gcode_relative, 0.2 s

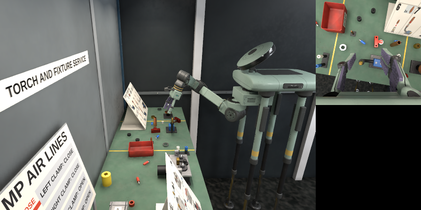R 713 59 196, 40 5 -92, 18 -98 2, 67. Base. Camera 784 1391 730, 0 -94 -35, -100 0 -1

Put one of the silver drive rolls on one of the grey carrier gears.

G91 G1 X6.9 Y-48.6 Z-0.5 A0.6 B-0.1 C-6.9 S67.0
